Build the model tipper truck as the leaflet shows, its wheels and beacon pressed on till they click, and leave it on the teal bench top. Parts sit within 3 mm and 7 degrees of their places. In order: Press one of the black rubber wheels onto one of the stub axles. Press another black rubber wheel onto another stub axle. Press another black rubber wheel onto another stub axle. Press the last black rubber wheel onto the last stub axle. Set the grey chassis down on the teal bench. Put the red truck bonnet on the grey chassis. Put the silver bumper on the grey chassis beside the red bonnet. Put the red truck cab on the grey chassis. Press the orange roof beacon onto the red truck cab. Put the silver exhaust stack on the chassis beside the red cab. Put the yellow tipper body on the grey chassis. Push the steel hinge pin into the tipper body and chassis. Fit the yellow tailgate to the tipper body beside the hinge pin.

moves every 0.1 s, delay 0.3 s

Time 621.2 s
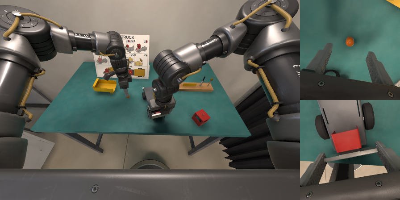C552 R514618316499600504596500527091e569523327 L465620361501600500483500599064e419527326 E500552

R500503500
R500503500
R500503499
R500503499
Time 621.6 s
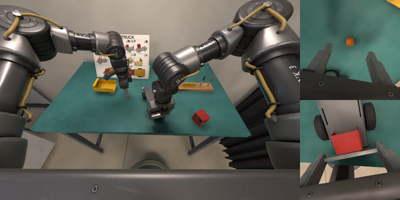C552 R514619316499600504596500527091e569524327 L465620361501600500483500599064e419527326 E500552

R501502500
R501502500
R500502500
R500502500
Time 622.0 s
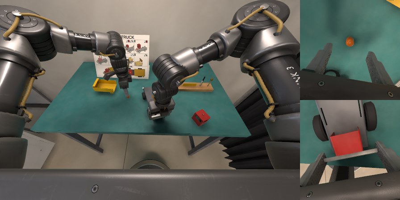C552 R514621316499600504596500527091e568525328 L465620361501600500483500599064e419527326 E500552

hold
R500501500
hold
hold
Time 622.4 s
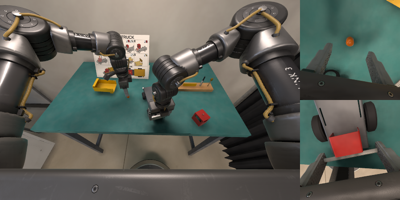C552 R515621316499600504596500527091e568526328 L465620361501600500483500599064e419527326 E500552

R500500500
hold
hold
R500500501
R500500501500501500500
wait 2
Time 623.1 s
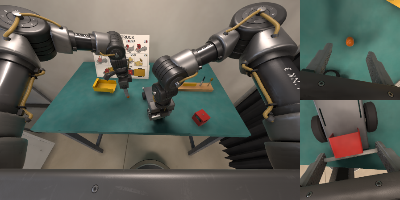C552 R515622316499600504596500527091e568526328 L465620361501600500483500599064e419527326 E500552

R500501500
hold
hold
R500501500
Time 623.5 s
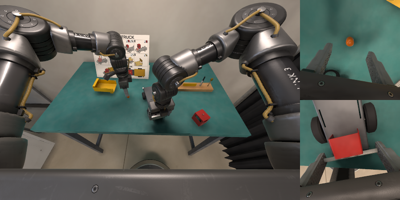C552 R515622317499600504596500526091e568526328 L465620361501600500483500599064e419527326 E500552

hold
hold
R500501500
hold
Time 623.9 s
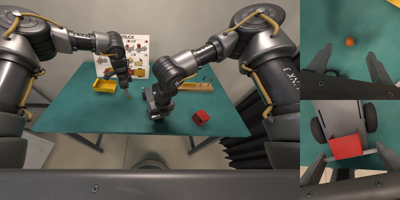C552 R515622317499600504596500526091e568527328 L465620361501600500483500599064e419527326 E500552

hold
R500502500
hold
R500502499
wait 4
R500501500
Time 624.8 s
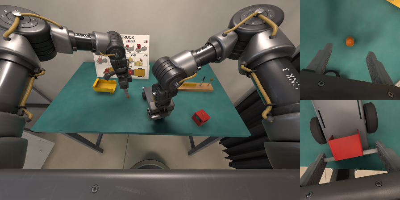C552 R515623317499600504596500526091e568527328 L465620361501600500483500599064e419527326 E500552

R500501500500499500500
hold
R501501500
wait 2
R500502499
hold
R501503499
hold
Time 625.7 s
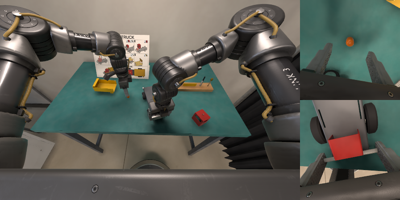C552 R515623317499600505596500527091e568527328 L465620361501600500483500599064e419527326 E500552

hold
R500502501 L500500500
hold
hold
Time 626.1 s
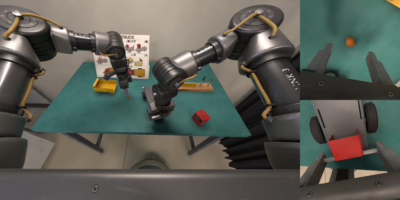C552 R515623316499600504596500527091e568527328 L465620361501600500483500599064e419527326 E500552

hold
R500501501
hold
R500500501
R500500500
R500499500
hold
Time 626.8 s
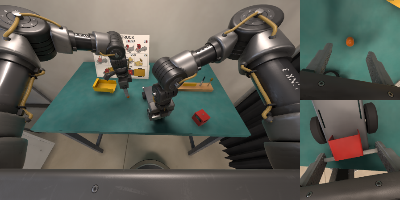C552 R515623317499600505596500527091e568527328 L465620361501600500483500599064e419527326 E500552

R500499499
hold
R500498500
hold
hold
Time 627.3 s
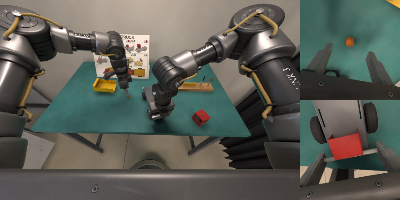C552 R515622316499600504596500527091e568527328 L465620361501600500483500599064e419527326 E500552

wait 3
R500501500
hold
hold
R500500499
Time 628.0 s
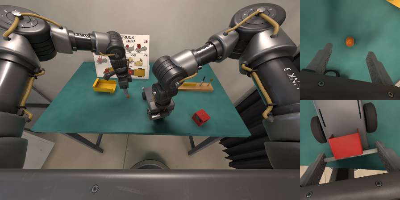C552 R515622316499600504596500527091e568527328 L465620361501600500483500599064e419527326 E500552

R500501499
hold
hold
R501500500
hold
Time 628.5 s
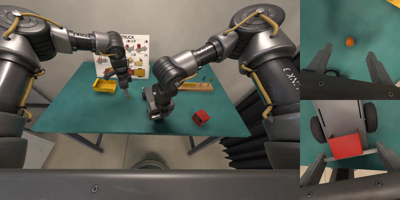C552 R515622316499600504596500527091e568527328 L465620361501600500483500599064e419527326 E500552

hold
hold
hold
R500501500
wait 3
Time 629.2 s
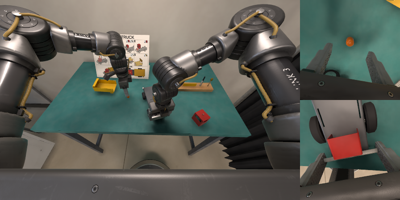C552 R515623316499600504596500527091e569527328 L465620361501600500483500599064e419527326 E500552

hold
R499500500
hold
R499501499
R500501499
R500502500
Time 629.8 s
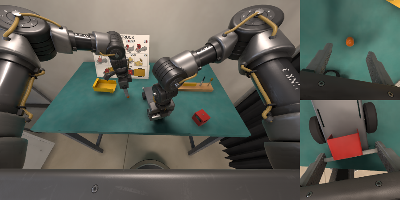C552 R515623316499600504596500527091e568527328 L465620361501600500483500599064e419527326 E500552

R500502500
R500502500
hold
hold
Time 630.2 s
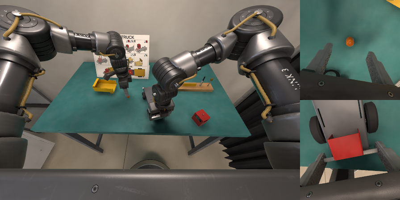C552 R515623316499600504596500527091e568528328 L465620361501600500483500599064e419527326 E500552

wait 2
R500501500
R500502500
R501502500
R501502500
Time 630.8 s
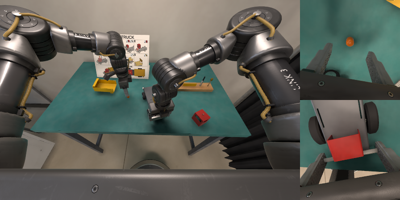C552 R515624316499600504596500527091e568528328 L465620361501600500483500599064e419527326 E500552

hold
R500501499
R500501499
R500502499
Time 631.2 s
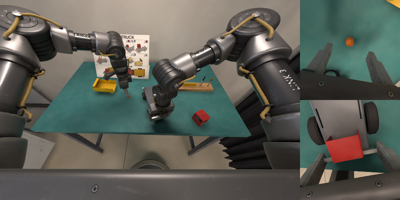C552 R515625316499600504596500527091e568529329 L465620361501600500483500599064e419527326 E500552

hold
hold
hold
R500501500500500500514
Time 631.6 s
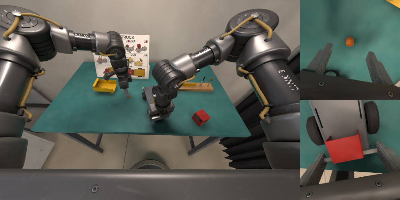C552 R515625316499600505596500527091e568529329 L465620361501600500483500599064e419527326 E500552

R500501500500500500513
hold
R499500500
hold
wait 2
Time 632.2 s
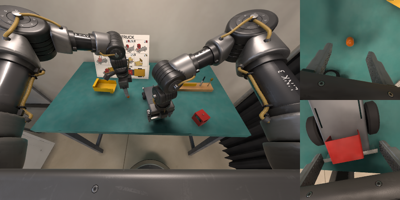C552 R515625316499600505596500527104e568529329 L465620361501600500483500599064e419527326 E500552

hold
R500491500
R500482500
R501470500e505473493
R503464500500502500500
R511466500500508500500
